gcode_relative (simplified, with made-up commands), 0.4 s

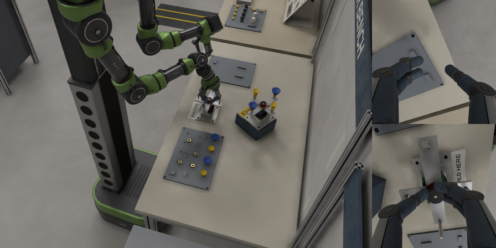R 389 171 111, -1 0 -100, -100 3 1, 13, tips 0 -16 143, 12 8 144, -12 20 146. L 246 488 120, 0 0 -100, -89 46 0, 36, tips 0 27 145, 12 -26 147, -12 -26 146. Base. Camera 709 -1020 1374, -22 61 -76, 94 35 1

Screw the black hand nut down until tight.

T1 G91 G1 X-0.4 Y-0.1 Z5.8 A0.2 B-0.2 C4.3 S18.0
T1 M100 (thumb) 0.0 -31.3 15.4
T1 M100 (index) 0.0 18.8 8.9
T1 M100 (middle) 0.0 28.5 10.9
T2 G91 G1 X0.1 Y0.3 Z-0.2 A0.0 B0.0 C0.0 S35.7
